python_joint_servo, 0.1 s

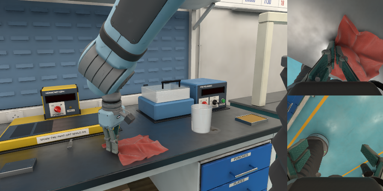R joints 68 21 46 9 -115 -16, 521 -387 281, 0 0 -100, 0 -100 0, 120. L joints 17 46 52 42 -74 55, 337 564 30, 7 8 -99, 99 -15 5, 2. Torso joints 442. Camera -171 233 339, 90 37 -21, 37 -93 -4
right.servo_j([1.190, 0.375, 0.799, 0.151, -2.009, -0.285])
right.gripper.move(0.120)
left.servo_j([0.288, 0.802, 0.908, 0.730, -1.288, 0.963])
left.gripper.move(0.002)
torso.move(0.442)

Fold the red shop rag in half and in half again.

right.servo_j([1.189, 0.374, 0.800, 0.151, -2.010, -0.285])
left.servo_j([0.226, 0.821, 0.972, 0.779, -1.284, 1.144])
left.gripper.move(0.000)
